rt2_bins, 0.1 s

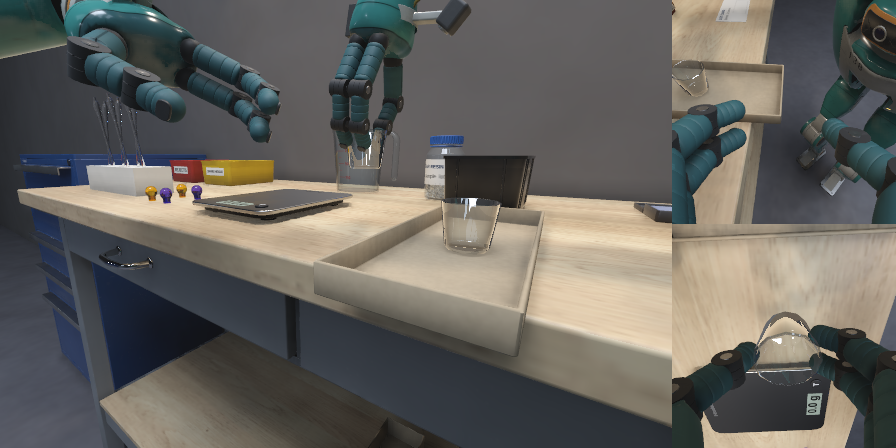R 545 -117 107, 11 13 -99, -72 70 1, 36, tips 0 -27 146, 12 26 146, -12 26 147. L 420 23 116, -60 -62 -50, -72 70 -1, 56, tips 0 37 146, 12 -36 147, -12 -36 147. Camera 188 -16 85, 96 -17 -22, -18 -98 0

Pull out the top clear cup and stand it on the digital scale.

0 144 137 127 128 128 128 212 128 128 128 128 128 128 128 128 128 128 128 128 128 128 128 142 128 128 128 128 128 128 128 128 128
